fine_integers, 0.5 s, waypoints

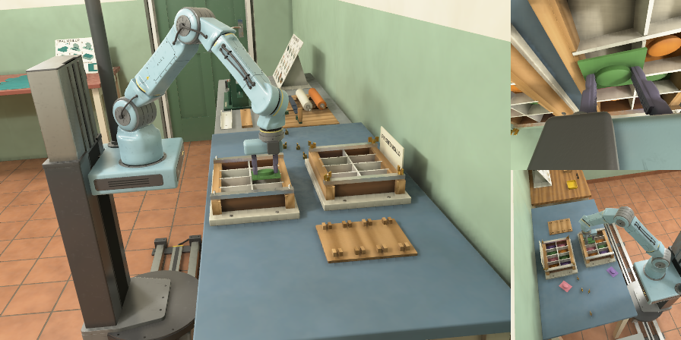R 494 -355 90, 0 0 -100, -100 0 0, 45. Base. Camera 404 -1569 603, 3 92 -39, 100 -6 -7
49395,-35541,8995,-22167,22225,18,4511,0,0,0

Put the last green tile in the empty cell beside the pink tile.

49425,-35580,8455,-22162,22240,17,3585,-2,-26,0
